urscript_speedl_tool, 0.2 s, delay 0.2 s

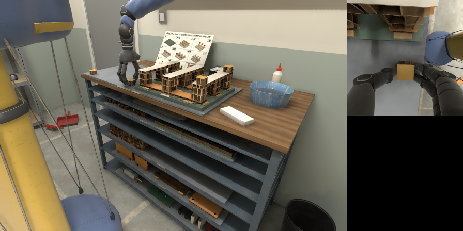R -247 347 1103, 0 100 -1, -65 -1 -76, 34, tips 0 -28 176, 15 28 178, -15 29 178. Base. Camera 1267, 0 46 89, 100 -1 0

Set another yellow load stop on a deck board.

speedl(in_tool([0.042, -0.090, -0.219, 0.00, 0.00, 0.00]), a=5)
rq_move(222)
set_thumb([0.000, 0.000, 0.000])
set_index([0.000, 0.005, 0.000])
set_middle([0.000, 0.000, 0.000])
set_base([0.000, 0.000, 0.00])
